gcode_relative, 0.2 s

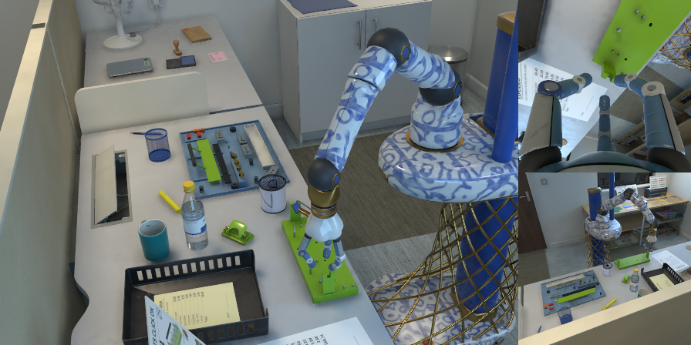R 489 303 135, 0 -1 -100, -100 0 0, 37, tips 0 -30 147, 22 12 147, -21 12 147. Base. Camera 826 1358 1106, -15 -83 -54, -97 22 -6

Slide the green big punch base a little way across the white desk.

G91 G1 X0.0 Y0.0 Z0.0 A0.0 B0.0 C0.0 S12.0
M100 (thumb) 0.0 7.6 -4.0
M100 (index) -16.0 -9.2 -8.0
M100 (middle) 16.1 -9.6 -7.9
